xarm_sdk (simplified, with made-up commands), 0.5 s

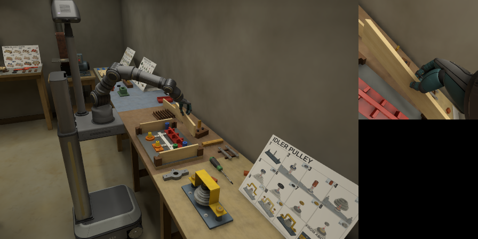R 498 -325 189, -1 1 -100, 100 1 -1, 6, tips 14 30 105, 18 50 105, 3 48 105. Base. Camera -86 -1513 765, 38 82 -42, 91 -41 2
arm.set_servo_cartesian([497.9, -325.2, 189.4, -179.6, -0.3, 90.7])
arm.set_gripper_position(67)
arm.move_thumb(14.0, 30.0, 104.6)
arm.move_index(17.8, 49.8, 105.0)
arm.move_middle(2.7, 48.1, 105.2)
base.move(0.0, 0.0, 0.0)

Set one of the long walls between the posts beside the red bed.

arm.set_servo_cartesian([496.4, -343.3, 153.6, -179.2, 0.0, 90.2])
arm.set_gripper_position(0)
arm.move_thumb(13.0, 46.0, 98.6)
arm.move_index(17.4, 40.8, 101.5)
arm.move_middle(3.5, 40.0, 101.4)
